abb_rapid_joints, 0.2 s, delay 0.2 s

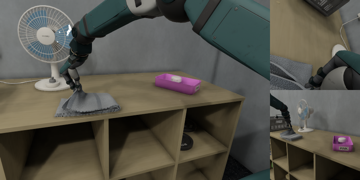R joints -27 53 57 40 -24, 710 324 755, 5 -25 -97, 69 71 -15, 0, tips 11 38 125, 22 49 125, 1 52 126. Torso joints 399. Camera 14 336 993, 88 -34 -34, -35 -94 4
MoveAbsJ [-26.5,52.5,57.0,39.8,-24.2], vmax, fine, tool0;
g_MoveTo 0.0;
Set_thumb [11.5,38.4,125.1];
Set_index [21.8,48.7,125.2];
Set_middle [0.9,52.2,126.0];
Set_torso [398.9];

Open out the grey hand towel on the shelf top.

MoveAbsJ [-25.4,50.9,57.3,41.7,-27.7], vmax, fine, tool0;
Set_thumb [18.6,73.8,107.9];
Set_index [18.1,27.1,114.2];
Set_middle [4.9,40.3,120.0];
